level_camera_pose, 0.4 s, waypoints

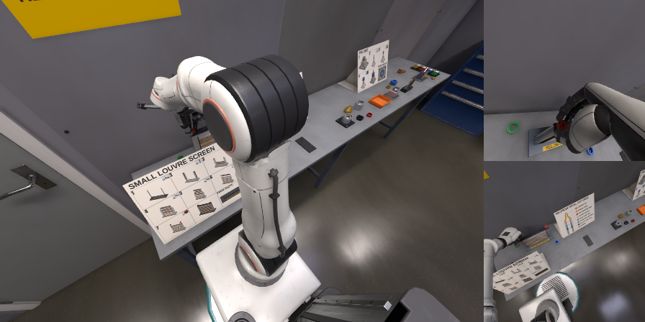R -233 545 610, -1 100 0, 6 0 100, 17, tips 21 47 176, 35 84 178, 9 87 178, -15 61 79, -31 60 72. Base. Head -34 52. Camera 778, 0 79 62, 100 0 0
R442636403499600500506500600017t500500500i500500500m500500500r500500500l500500500 B500500500 E500500

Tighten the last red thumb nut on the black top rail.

R441636403500600500546500589002t503517495i498492497m500489495r500501500l501500500
